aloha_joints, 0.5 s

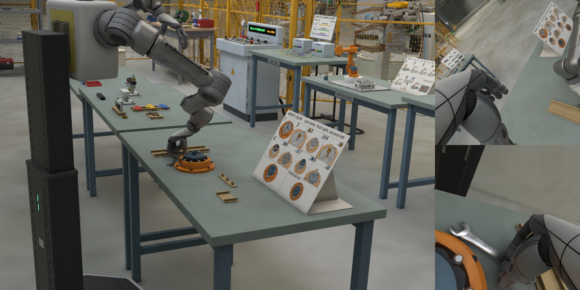R joints 49 32 -85 93 92 -51 -72, 440 -32 3, 0 0 -100, -63 78 0, 0, tips 18 39 122, 19 62 123, 7 47 76, -11 44 67. L joints 49 64 -26 128 82 -79 17, 568 212 467, 0 0 -100, -64 77 0, 104, tips 9 10 133, 25 -112 135, 6 -113 135, -11 -113 131. Torso joints 938. Base. Camera -840 -1970 743, 59 76 -28, 79 -61 2
[0.852, 1.122, -0.450, 2.242, 1.435, -1.381, 0.294, 1.00, 0.009, 0.010, 0.133, 0.025, -0.112, 0.135, 0.006, -0.113, 0.135, -0.011, -0.113, 0.131, 0.860, 0.551, -1.478, 1.616, 1.601, -0.895, -1.249, 0.00, 0.018, 0.039, 0.122, 0.019, 0.062, 0.123, 0.007, 0.047, 0.076, -0.011, 0.044, 0.067, 0.938, 0.000, 0.000, 0.000]

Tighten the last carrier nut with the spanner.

[0.852, 1.122, -0.450, 2.243, 1.435, -1.381, 0.295, 1.00, 0.009, 0.010, 0.133, 0.025, -0.112, 0.135, 0.006, -0.113, 0.135, -0.011, -0.113, 0.131, 0.861, 0.564, -1.512, 1.661, 1.574, -0.862, -1.206, 0.01, 0.017, 0.043, 0.121, 0.019, 0.059, 0.121, 0.007, 0.047, 0.071, -0.011, 0.045, 0.064, 0.938, 0.000, 0.000, 0.000]
